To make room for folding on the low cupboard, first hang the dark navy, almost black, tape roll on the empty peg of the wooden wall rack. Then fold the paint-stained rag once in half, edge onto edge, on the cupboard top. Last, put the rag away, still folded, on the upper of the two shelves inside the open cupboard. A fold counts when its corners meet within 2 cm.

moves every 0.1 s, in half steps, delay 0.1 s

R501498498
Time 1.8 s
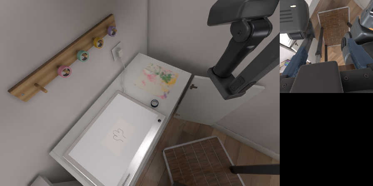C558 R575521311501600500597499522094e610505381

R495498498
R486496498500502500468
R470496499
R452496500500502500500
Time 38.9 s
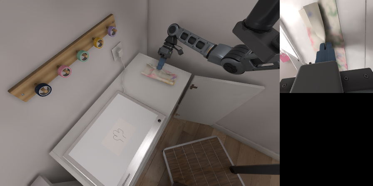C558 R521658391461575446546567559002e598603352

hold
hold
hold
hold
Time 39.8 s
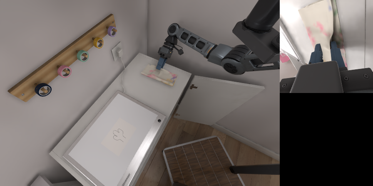C558 R521658392462576447546565560022e598604351

R512468517515502491528
R516468514517508488500
R516472509515514487500
R516480499510520487500
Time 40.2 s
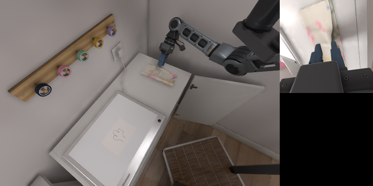C558 R524652395466583457553555564022e600605350

R517486488506526487500
R515492481503532488500
R515494481503534488500
R514496478503534488500
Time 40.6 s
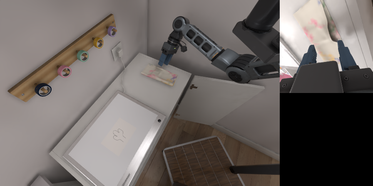C558 R527650393466588468570547553050e603609343

R514496478502534490500
R514498478502534490500
R516496479501534487500
R515496476501534487500
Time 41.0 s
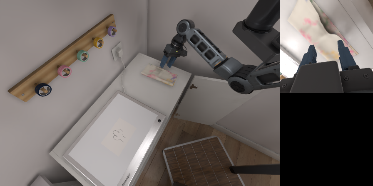C558 R530650388466591478585540534050e605614333

R517496477503534488500
R516496479503534488500
R516496479502534490500
R517496477502534490500
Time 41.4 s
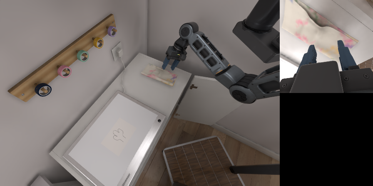C558 R534649384469594487594532512050e605618324

R517496477503534488500
R516496479503534488500
R517496477503534488500
R517496477501534487500
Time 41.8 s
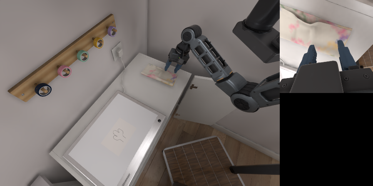C558 R537649380475597496596525488050e604620315

R517494477501534487500
R519494478503534488500
R520496476502534490500
R516496479502530490500
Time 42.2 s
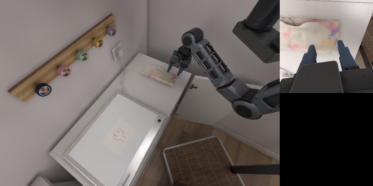C558 R541649375483599503592517464050e604622308

R515496482502526490500
R510496487501518494500
R507496490502512496500
R502496495501506498500
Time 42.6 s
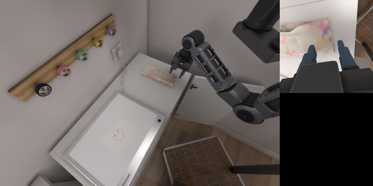C558 R543649372489599506585512449050e603622304

hold
hold
hold
R503504499499500497500
R503512499497500497500
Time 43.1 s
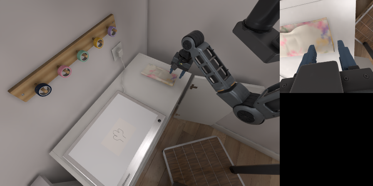C558 R543649372490599506584512447050e603622303

R502524501494500493500
R502534501494500489500
R504538502494500489500
R504536502495500491500
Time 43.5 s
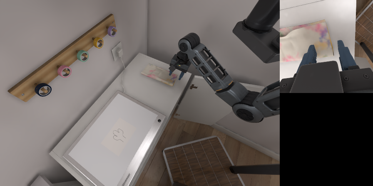C558 R543654372495600503585505447050e603622306

R502530501495500496500
R501522498
R501514498500500500500
R501508498
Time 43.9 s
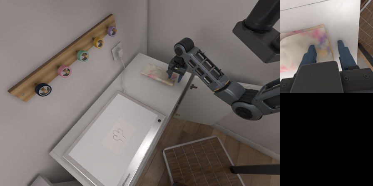C558 R544661372500600500585500447050e603622307

hold
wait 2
R501498498
hold
R501500498
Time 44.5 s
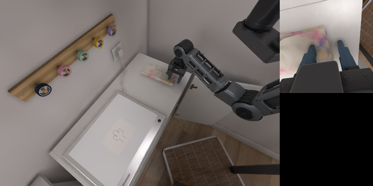C558 R544663372500600500585500447050e603622307

hold
R501500498
hold
R503500497
R510500493
R518500489
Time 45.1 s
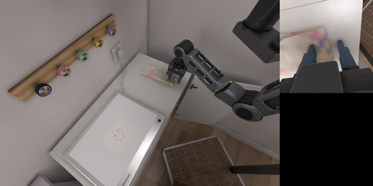C558 R544663372499600500585501447050e603622306

R528500482
R538500475
R544500472
R547500469
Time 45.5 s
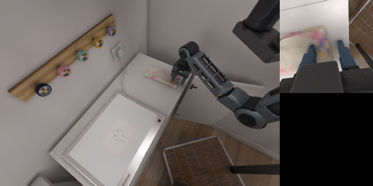C558 R550663369499600500585501447050e603623299

R547500469
R546500471
R541500473499500497500
R534500478
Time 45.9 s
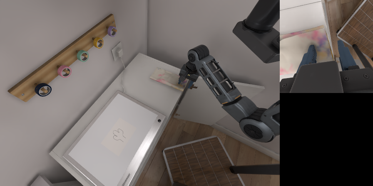C558 R559663363499600501585501447050e604623287

R524500485
R515500491
hold
R504500495
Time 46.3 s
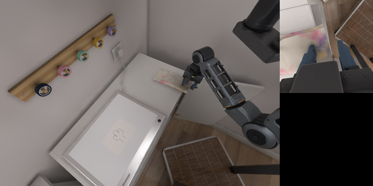C558 R563663360499600501585501447050e604622282

hold
hold
R503502499503500503500
R503502499508500512500
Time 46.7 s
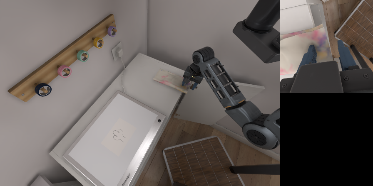C558 R563663360499600501585501447050e604622281

R503502497512500521500
R502500496516500527500
R502498496519500531500
R501498498521500531500
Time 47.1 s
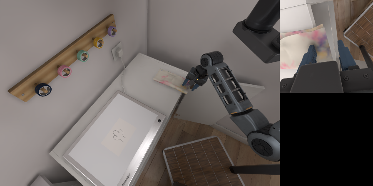C558 R563664360483598510583520448050e604621272

R501498498521500531500
R500500500521500531500
R500502500520500533500
R498502499520500533500
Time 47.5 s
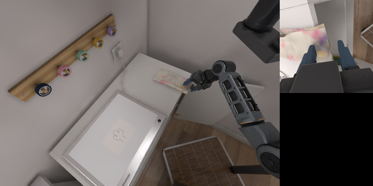C558 R563664360461589525575546453050e603617259

R498502499521502531500
R498502499519502531500
R498500499519500531500
R496502498521500531500
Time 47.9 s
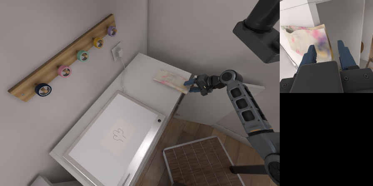C558 R562665361442573536562568461050e603613250

R498502499521500531500
R498500499520500533500
R497500501520500533500
R496500500521500531500
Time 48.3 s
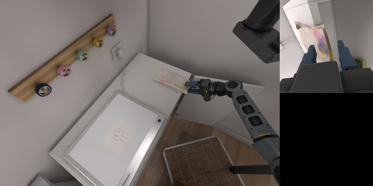C558 R562666361428551546543586472050e605612247

R496498500521500531500
R496498500518500532500
R497498501518500532500
R497498501519500531500
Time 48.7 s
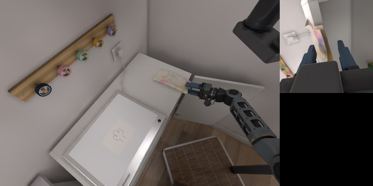C558 R561666361419527551522596485050e606612248

R497498501515500524500
R498498499512500517500
R500496500507500510500
hold
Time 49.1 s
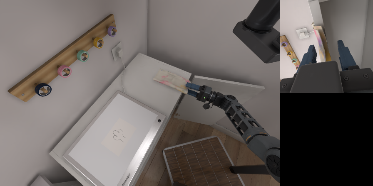C558 R561666362416508553507600496050e605615253

hold
hold
R499494497500500500484
R499490497500500500472
R501488498
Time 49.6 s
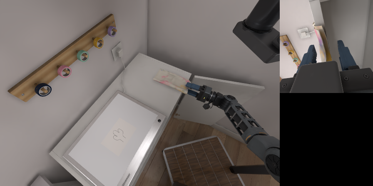C558 R561666362416507553506600496050e605615253

R500488500500500500460
R500488500
R499488497500500500460
R499490497500500500465
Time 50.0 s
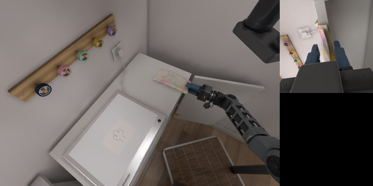C558 R561664362416508553506600496031e605614253

R500490500
R500492500
R501494498
hold
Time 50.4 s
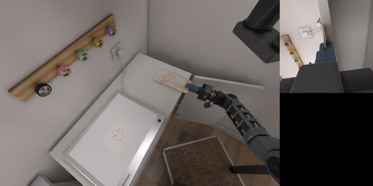C558 R560663362416508553506600496003e605614252

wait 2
R503490497
R506482496
R507470494
R510460492
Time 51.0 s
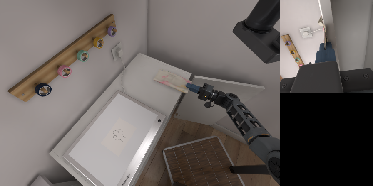C558 R561661361416508553506600496003e605614251

R517448488502500501500
R520438485
R522432481
R523430478500500500500
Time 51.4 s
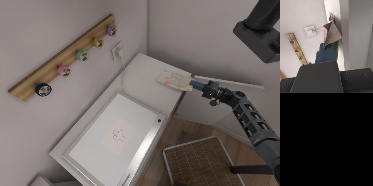C558 R564651359416508553506600496003e605611245

R526430472
R529430469501500498500
R530428468499500497500
R528430467
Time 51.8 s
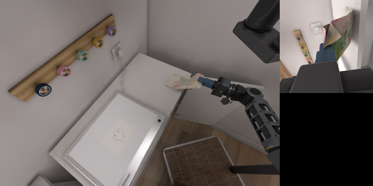C558 R569637354416509553508600496003e606606237

R525438470500500500500
R522448477500500500500
R516462483
R509474489
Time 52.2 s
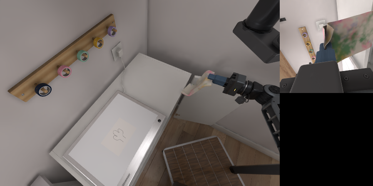C558 R575624348416510553509599495003e607600230

R505486494
hold
hold
hold
